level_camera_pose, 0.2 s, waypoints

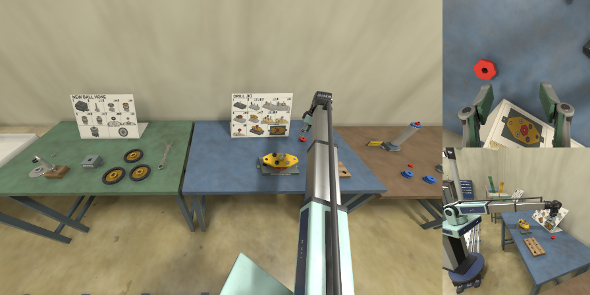R 529 598 730, 0 100 0, -75 0 -66, 63. Base. Camera 716, 0 71 71, 100 0 0
R632649432500600500425500434063 B500500500

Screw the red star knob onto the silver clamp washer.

R643660444500600500435500424063
